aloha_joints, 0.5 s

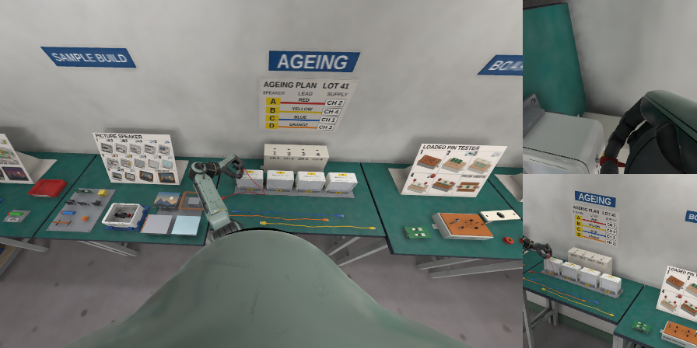R joints -30 25 69 -63 -86 19, 663 83 908, -9 -80 -59, 99 -14 4, 0, tips 22 42 129, 26 64 132, 9 54 75, -13 51 67. Torso joints 706. Base. Camera 103 0 1676, 58 -1 -82, -2 -100 0
[-0.516, 0.443, 1.197, -1.096, -1.505, 0.339, 0.00, 0.022, 0.042, 0.129, 0.026, 0.064, 0.132, 0.009, 0.054, 0.075, -0.013, 0.051, 0.067, 0.706, 0.000, 0.000, 0.000]

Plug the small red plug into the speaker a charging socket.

[-0.514, 0.385, 1.281, -1.081, -1.433, 0.263, 0.00, 0.026, 0.057, 0.122, 0.028, 0.049, 0.122, 0.009, 0.054, 0.075, -0.013, 0.051, 0.067, 0.706, 0.000, 0.000, 0.000]
